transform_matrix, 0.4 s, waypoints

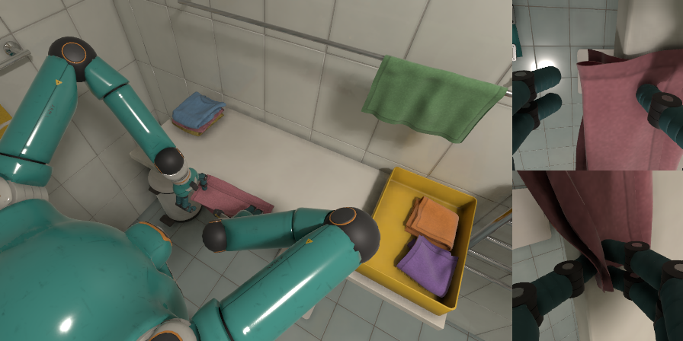R 416 -91 881, 65 5 -76, 76 4 65, 0, tips 0 -7 144, 12 9 145, -12 9 146. L 382 118 871, 19 1 -98, 98 6 19, 58, tips 0 39 146, 12 -36 147, -12 -36 147. Base. Camera 94 -349 1667, 48 37 -79, 58 -81 -2
right matrix: -0.063 0.761 0.645 0.416 0.998 0.039 0.051 -0.091 0.014 0.647 -0.762 0.881; gripper: 0.000; thumb: 0.000 -0.007 0.144; index: 0.012 0.009 0.145; middle: -0.012 0.009 0.146
left matrix: -0.057 0.981 0.188 0.382 0.998 0.056 0.011 0.118 0.000 0.188 -0.982 0.871; gripper: 0.058; thumb: 0.000 0.039 0.146; index: 0.012 -0.036 0.147; middle: -0.012 -0.036 0.147
base: 0.000 0.000 0.000

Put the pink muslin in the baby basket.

right matrix: -0.063 0.762 0.645 0.416 0.998 0.039 0.053 -0.091 0.015 0.647 -0.763 0.881; thumb: 0.000 0.005 0.138; index: 0.012 0.000 0.142; middle: -0.012 -0.001 0.142
left matrix: -0.056 0.917 0.396 0.382 0.998 0.052 0.022 0.117 0.000 0.397 -0.918 0.862; gripper: 0.059; index: 0.012 -0.037 0.147; middle: -0.012 -0.037 0.147
